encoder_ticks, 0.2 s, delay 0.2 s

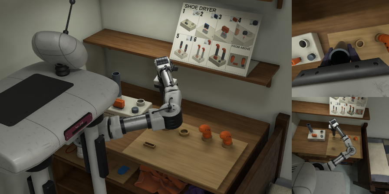R joints 60 96 -79 98 88 -88 37, 802 -90 1009, 26 1 -97, 4 -100 0, 44. Torso joints 634. Base. Camera -778 -937 2064, 73 46 -51, 51 -86 -3
2726,3138,1151,3166,3052,1042,2468,44,634,0,0,2048

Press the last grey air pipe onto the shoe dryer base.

2589,3170,1148,3123,3058,1028,2564,35,635,0,0,2048
